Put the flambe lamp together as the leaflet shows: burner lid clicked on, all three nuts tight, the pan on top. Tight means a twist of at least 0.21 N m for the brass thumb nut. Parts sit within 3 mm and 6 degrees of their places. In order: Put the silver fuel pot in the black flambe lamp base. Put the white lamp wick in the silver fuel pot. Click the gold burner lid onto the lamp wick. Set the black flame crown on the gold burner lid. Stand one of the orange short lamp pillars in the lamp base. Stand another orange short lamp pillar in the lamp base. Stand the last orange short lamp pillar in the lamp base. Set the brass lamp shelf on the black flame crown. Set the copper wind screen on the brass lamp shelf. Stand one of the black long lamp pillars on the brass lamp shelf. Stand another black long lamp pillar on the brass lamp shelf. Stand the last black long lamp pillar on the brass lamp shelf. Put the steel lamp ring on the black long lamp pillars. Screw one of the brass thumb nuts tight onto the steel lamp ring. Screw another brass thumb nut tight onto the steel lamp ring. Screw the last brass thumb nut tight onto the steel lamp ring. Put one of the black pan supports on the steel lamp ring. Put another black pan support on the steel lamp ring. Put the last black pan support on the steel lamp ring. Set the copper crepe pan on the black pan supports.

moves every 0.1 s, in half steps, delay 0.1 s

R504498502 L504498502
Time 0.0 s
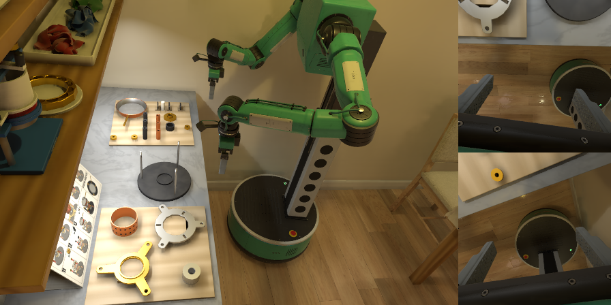C540 R514708597500600500502500600110e567688666 L528700468500600500502500600110e615626440

B501502501
R501498503 B504509502
B508518505
B512527507
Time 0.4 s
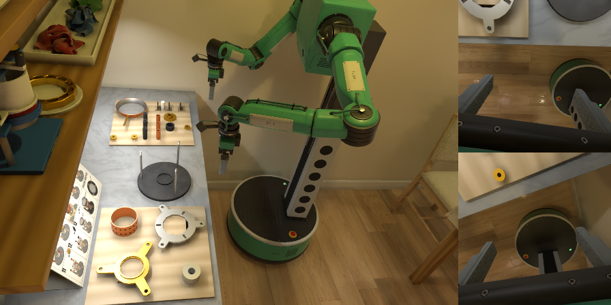C540 R513708593500600500501500600110e565688661 L527699464500600500501500600110e614626436

B515536510
B518543512
B520549513
B523554514
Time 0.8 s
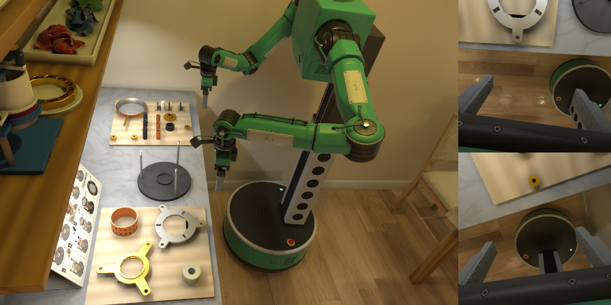C540 R505708570500600500497500600110e555688640 L524700441500600500498500600110e612626418

B524558516
B525560517
B526561516
R503498502 B526561516
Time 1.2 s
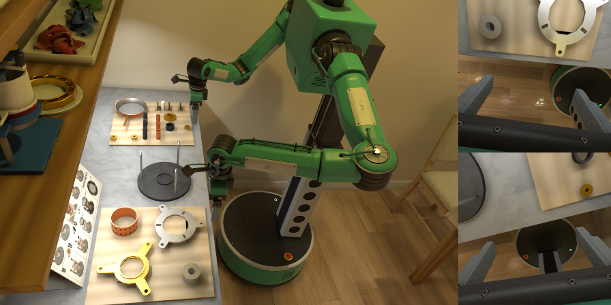C540 R494708533500600500492500600110e542688610 L520700406500600500492500600110e610626390

L502496504 B525559516
B523556516
B521552514
B519546512
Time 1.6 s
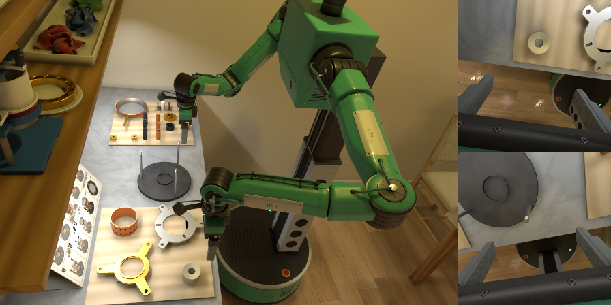C540 R488708506500600501488500599110e531688581 L519700380500600500488500599110e609625364

B517539511
B514531509
B510523506
B506514504
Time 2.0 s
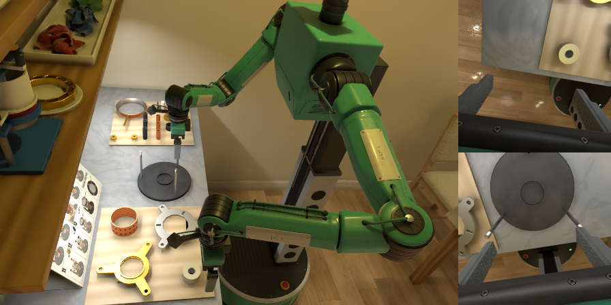C540 R484708487500600501485499599110e526689564 L519700361500600501485500599110e609625350

hold
hold
hold
hold
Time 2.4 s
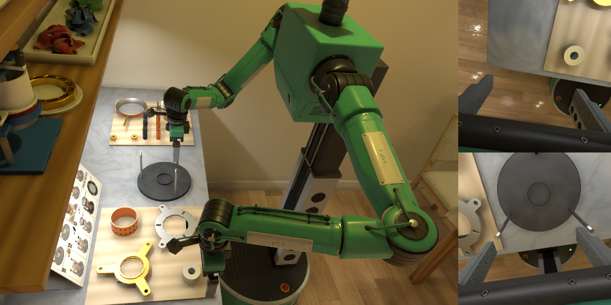C540 R484708487500600500485500599110e525689563 L519699362500600500485500599110e610625348

hold
hold
hold
hold
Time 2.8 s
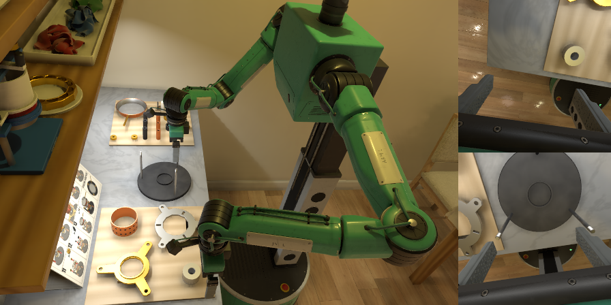C540 R484708486500600500485500599110e525688562 L519700361500600500485500599110e610626348

L504496505500500500468
R500498510e492496507 L502500504
R498500516e486492519 L501502506
R495500526e479488535 L500506510
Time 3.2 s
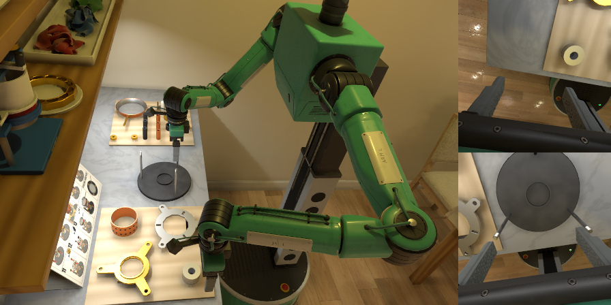C540 R484708488500600500485500599110e524688565 L519700362500600501485499599078e609627349

R492500541e476482549 L498508513
R489500559e470476570 L497512518
R486500572e467468585 L497516520500502500500
R484502583e463456600 L495520526
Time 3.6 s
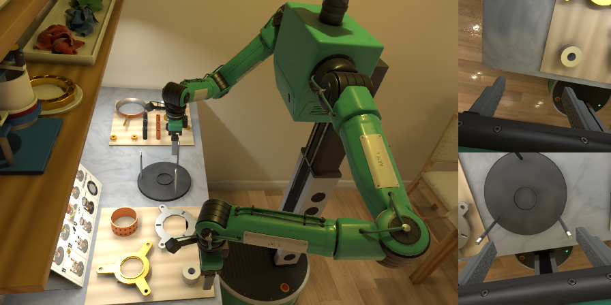C540 R481709501500600500485500599110e518683580 L518704365500600501486499599078e608632350

R480500587e462442606 L493524530499502502500
R481500590e470436605 L492530531
R482500589 L491534533500502500500
R482502589e510472577 L488536536500504500500
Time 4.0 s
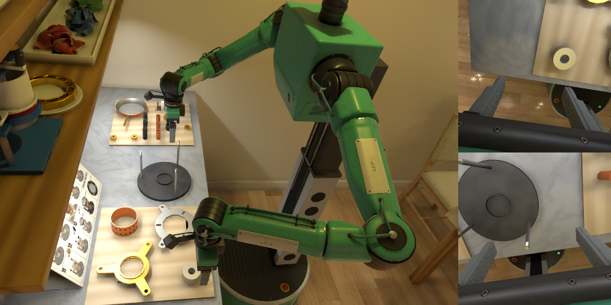C540 R476709520500600500485500599110e513671602 L515711372500600501487499599078e606641352

R483506590500500500460 L490536537
R482506591500500500460 L489536539499502502500
R482506591500500500460 L490540537499504502500
R481506593500500500460 L491542536
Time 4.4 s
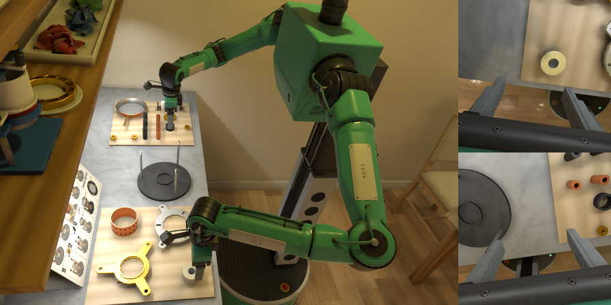C540 R472711540500600500485500599058e518667618 L512720380500600500490500599078e603650357

R479508592 L493542532500502500500
R479510589 L494546528500502500500
R481512590 L497550525500502500500
R481510590 L499548519
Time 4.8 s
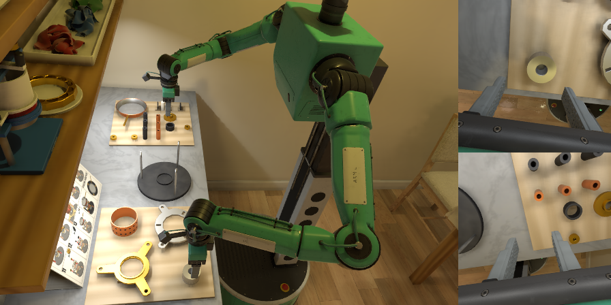C540 R467713560500600500485500599047e525661631 L511731385500600500491500600078e600659361

R482508591 L498546513499502502500
R481508590 L499542512
R480508587e520468540 L501536508
R480508587 L500530503
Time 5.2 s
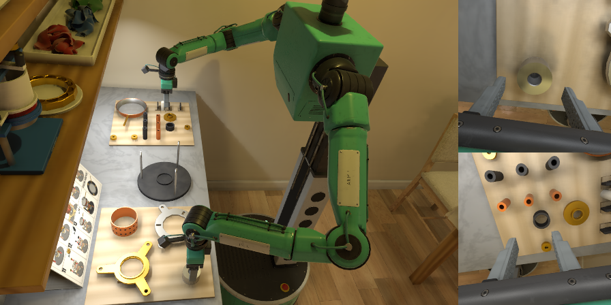C540 R462716579500600500485500599047e531655641 L510740387500600500492500600078e599664365

R481508586 L501526498
R481510586 L502522501
R480512587 L503520502
R481520586 L502518501
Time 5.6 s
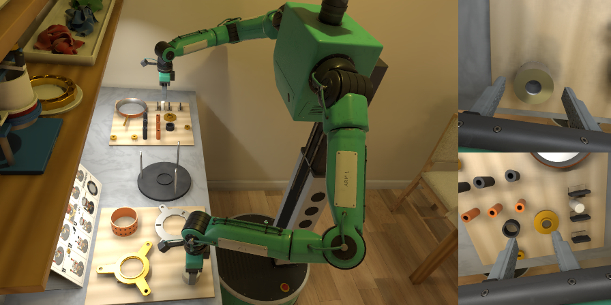C540 R458718596500600500485500599047e535649647 L510745387500600500492500600078e598666366

R482528581 L501518498
R485544571 L501518498
R489558559 L500516500
R491564538 L502510501
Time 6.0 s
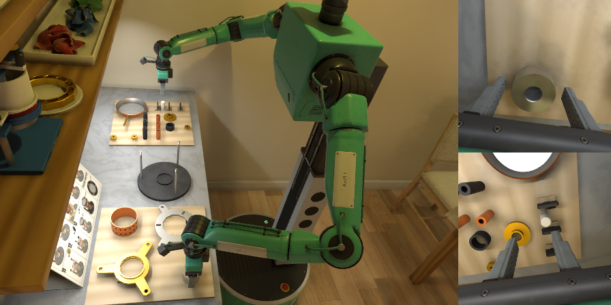C540 R454729613500600500485500599047e537650648 L510750387500600500492500600078e598668368

R496560519 L502506501
R500550507
R503540502
R503534500
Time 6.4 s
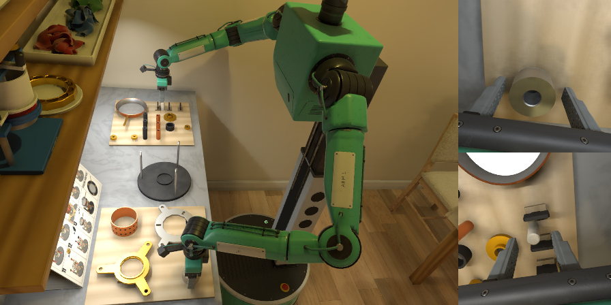C540 R454740614500600500485500599047e537654645 L510750387499600500492500600078e598669368

R503530500
R503524500
R503516500
hold
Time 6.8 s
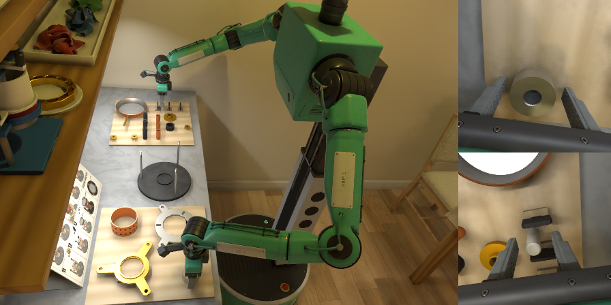C540 R454745614500600500485500599047e536657643 L510750387500600500492500600078e598669368

R503500500
hold
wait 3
R503496500 L503498500
hold
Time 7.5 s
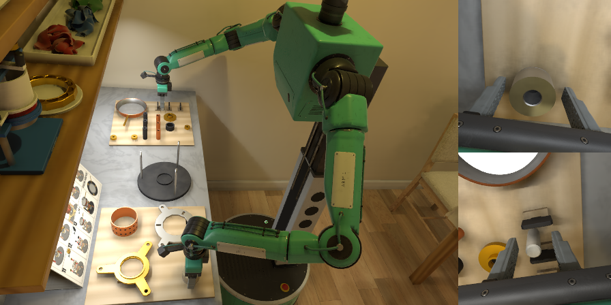C540 R454745614500600500485500599047e536657643 L510750387500600500492500600078e598668368

hold
L503498500
hold
L503498500
R504498501
R506498499 L502498497
R506498499 L501500496
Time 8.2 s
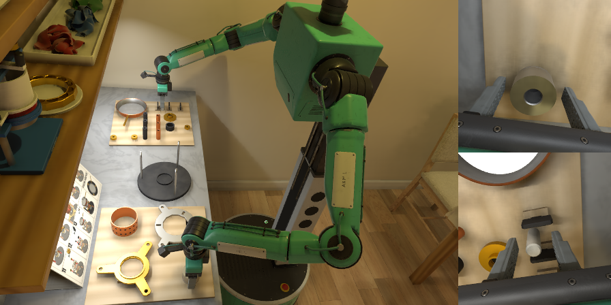C540 R454745614500600500485500599047e537657643 L510750387499600500492500600078e598668368

hold
R503498500
R503498500500500500496 L502498501500500500496
hold
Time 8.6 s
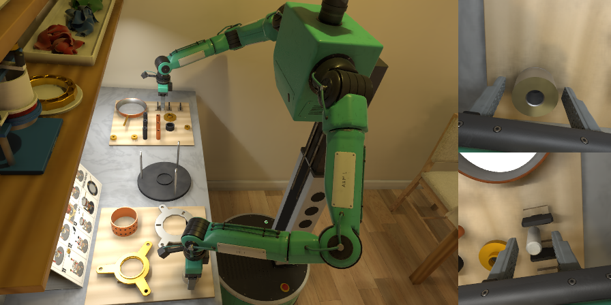C540 R455745614500600500485500599047e537657644 L510750387500600500492500600074e598668368

L503498500500500500496
R502498501499500502496
L503498500500500500496
R503498500500500500496
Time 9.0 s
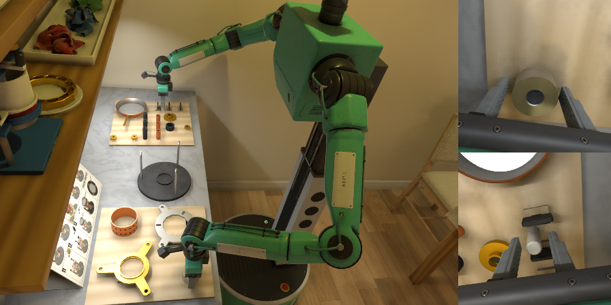C540 R455745614499600500485500599039e537657644 L510750387500600500492500600066e598668368

L502498501500500500496
R501498498500500500496
L500498500500500500496
R502498501500500500496
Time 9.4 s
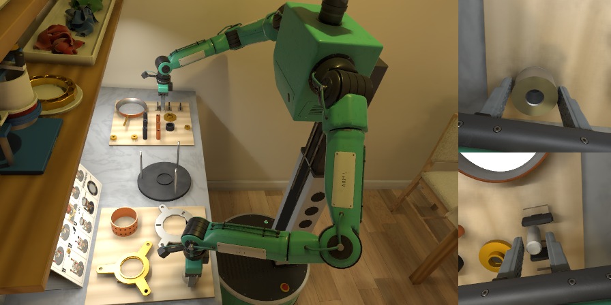C540 R455745614500600500485500599031e537657644 L510750387500600500492500600058e598668368

L503500500500500500496
R503498500500500500496
L503500500500500500496
R501498498500500500496
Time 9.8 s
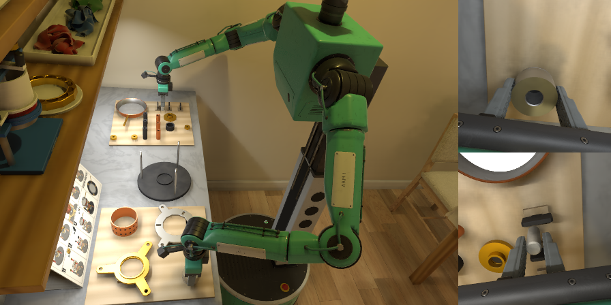C540 R455745614500600500485500599023e537657644 L510750387500600500492500600055e598668368

hold
R502498501500500500496
hold
R503498500500500500496
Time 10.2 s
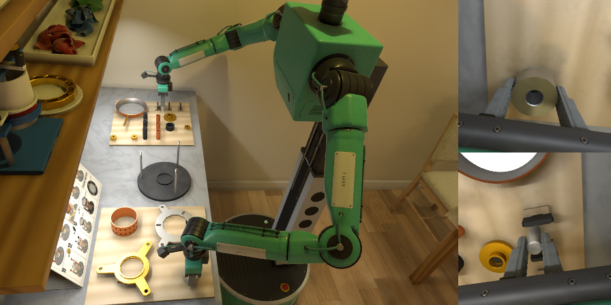C540 R455745614500600500485500599019e537657644 L510750387500600500492500600055e598668368

hold
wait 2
L503492500
L503482500
L500468500
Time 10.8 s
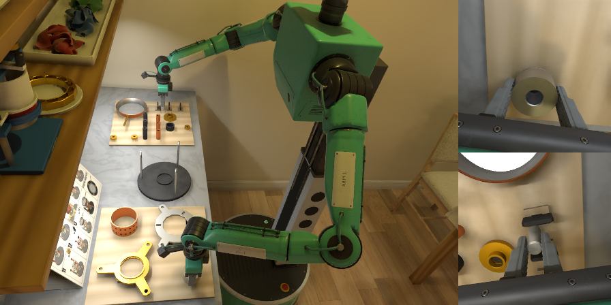C540 R455745614500600500485500599019e537657644 L510748387500600500492500600055e598668367

L499454502
R502498501 L502436501
L503422500
L502414504
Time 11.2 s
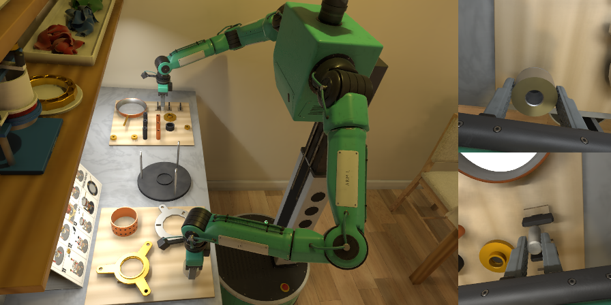C540 R455745614500600500485500599019e537657644 L510736387500600500492500600055e599662363

L498408509
L493412522
L488420536
L482430554
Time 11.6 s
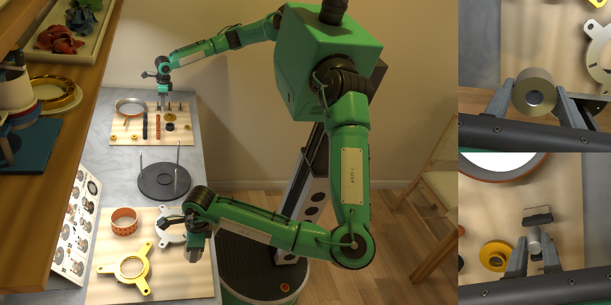C540 R455745614500600500485500599019e537657644 L509717391500600500492500600055e597658360

L477442568
L475460578
L473476584
L472488589
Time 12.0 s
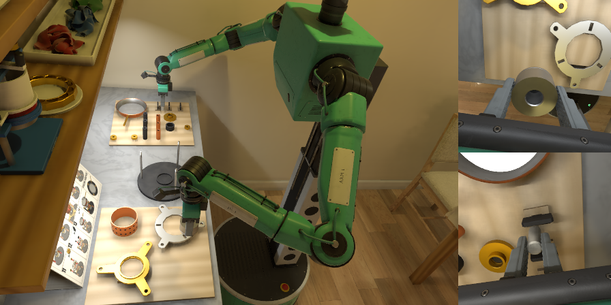C540 R455745614500600500485500599019e537657644 L503708408500600500492500600055e585664366

L469494589
L470498587502502501500
L473500587e433514537
L473500587e429504535
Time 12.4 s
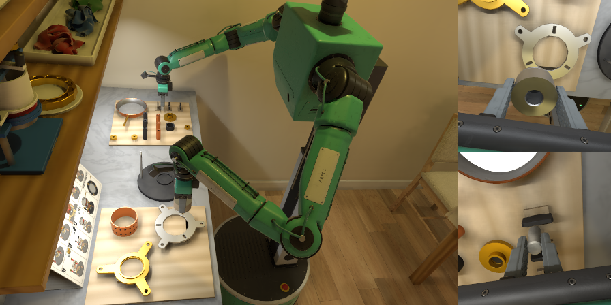C540 R455745614500600500485500599019e537657644 L495708430500600500493500600055e571671376

L470498587e425498534
L473498587
L474496585e432502544
L473498587e429494545
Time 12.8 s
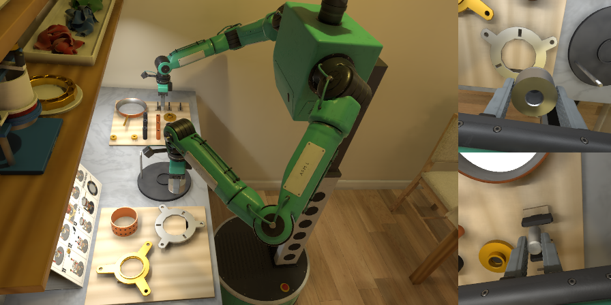C540 R455745614500600500485500599019e537657644 L489708447500600500493500600055e556672385

L470496585
L473496584e440506560
L473498584e435490554
L473498584
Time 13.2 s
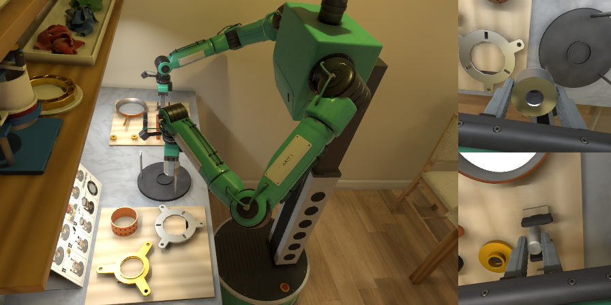C540 R455745614500600500485500599019e537657644 L482708466500600500493500600055e542671397

L473498584e446496567
L474502585
L473508580
L480536560
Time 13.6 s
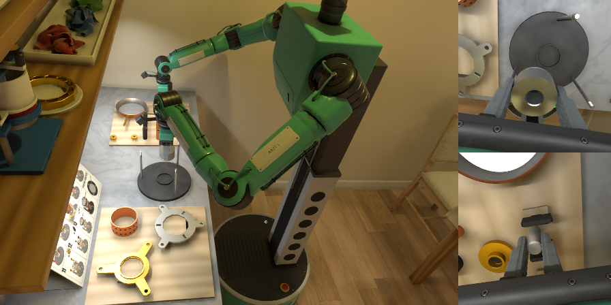C540 R455745614500600500485500599019e537657644 L476709485500600500493500600055e532671412

L487564538
L495582516
L502586501
L504578495
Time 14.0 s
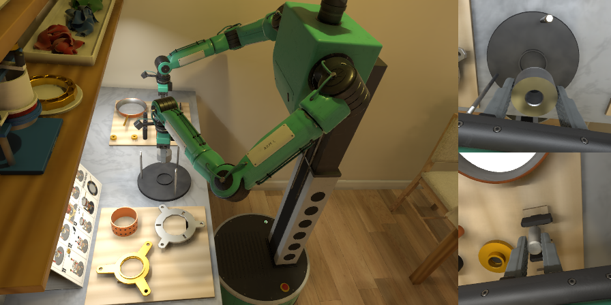C540 R455745614500600500485500599019e537657644 L474725490500600500493500600055e534676418

L505568496
L504554498
L507544498
L505534496
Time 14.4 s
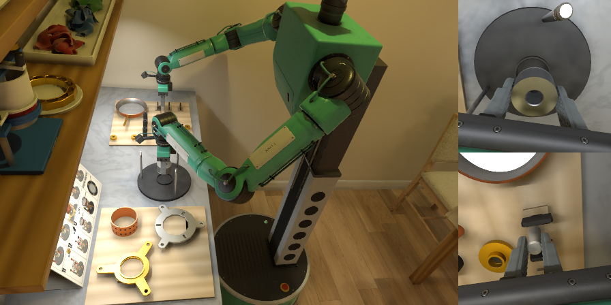C540 R455745614500600500485500599019e537657644 L474739490500600500493500600055e537679420

L504530498
L504524498
L503516500
L501506498
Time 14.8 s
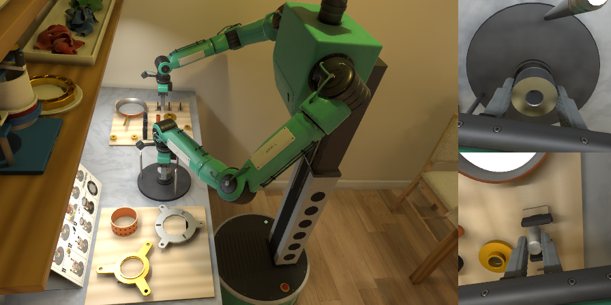C540 R455745614500600500485500599019e537657644 L474744490500600500493500600055e538681422

hold
hold
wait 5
L504498495
L505502496
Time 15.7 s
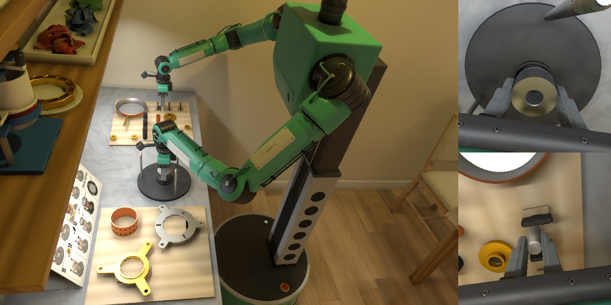C540 R455745614500600500485500599019e537657644 L474745490500600500493500600055e538681421

L505504496
L505504496
L502506497
L501508498
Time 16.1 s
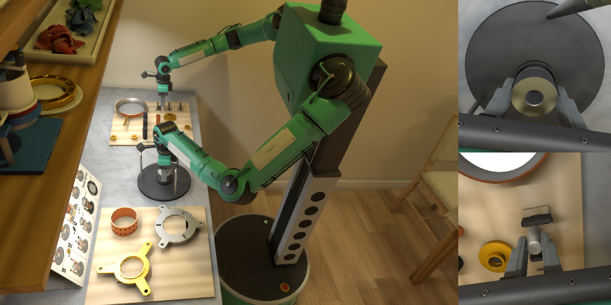C540 R455745614500600500485500599019e537657644 L475746489500600500493500600055e539681421

L503506500
L503504500
L501504498
L502504497
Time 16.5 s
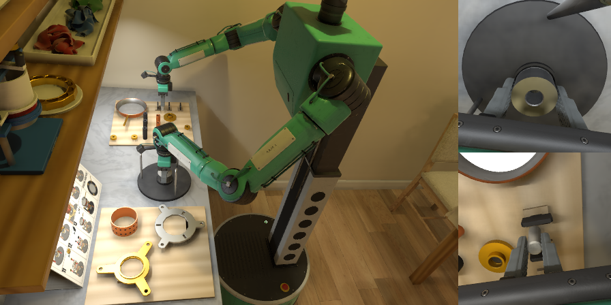C540 R455745614500600500485500599019e537657644 L475748489500600500493500600055e539682422

hold
hold
hold
L501498498500500500515
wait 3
